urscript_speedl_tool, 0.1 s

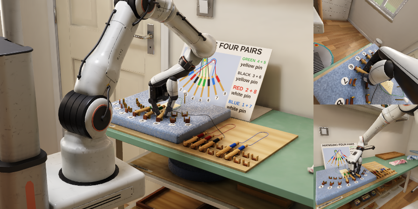R 19 643 1758, -3 100 -8, -94 0 35, 0, tips 22 53 177, 22 83 178, 10 64 88, -15 61 79, -31 60 72. Camera 713, 0 33 94, 100 0 0

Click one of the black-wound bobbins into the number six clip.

speedl(in_tool([0.000, 0.000, 0.000, 0.00, 0.00, 0.00]), a=5)
rq_move(253)
set_thumb([0.000, 0.000, 0.000])
set_index([-0.001, 0.010, 0.001])
set_middle([0.000, 0.000, 0.000])
set_ring([0.000, 0.000, 0.000])
set_little([0.000, 0.000, 0.000])
